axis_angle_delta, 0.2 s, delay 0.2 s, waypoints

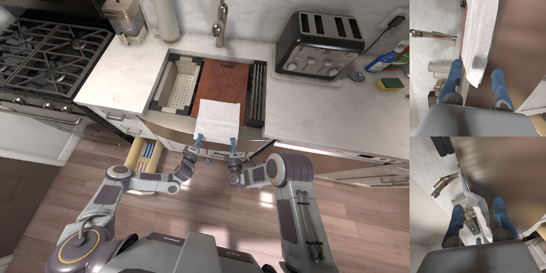R 445 -82 875, 96 19 -21, -21 -4 -98, 53. L 436 77 874, 96 -21 -21, -20 4 -98, 53. Base. Camera 215 10 1515, 36 7 -93, 18 -98 0

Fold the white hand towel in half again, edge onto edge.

right position: 0.7 0.0 0.3; rotation: -0.22 0.98 -0.01 2.5; gripper: 2.7
left position: 0.7 0.0 0.3; rotation: 0.27 0.96 0.01 2.7; gripper: 2.7
base: 0.0 0.0 0.0
